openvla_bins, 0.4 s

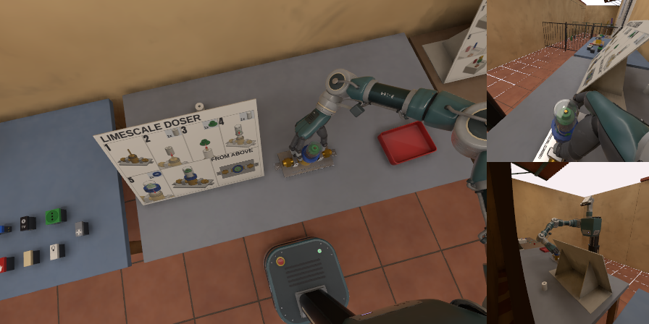R 215 -32 786, 19 72 66, -94 32 -8, 66, tips 15 6 124, 24 87 125, 6 87 126, -10 42 57, -22 41 51. Base. Camera 832, -1 -27 -96

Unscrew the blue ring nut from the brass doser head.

128 128 129 128 130 135 196 128 129 128 128 128 128 128 128 128 128 127 134 128 128 133 128 128 128
